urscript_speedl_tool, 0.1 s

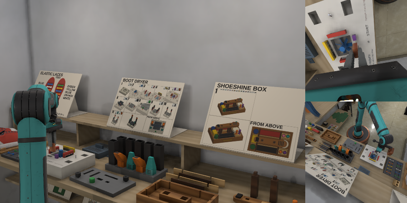R -516 547 1659, 1 100 0, -56 0 -83, 13. Camera 1461, 0 19 98, 100 0 0

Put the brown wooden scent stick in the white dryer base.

speedl(in_tool([-0.044, -0.001, 0.057, 0.00, 0.00, 0.00]), a=5)
rq_move(255)
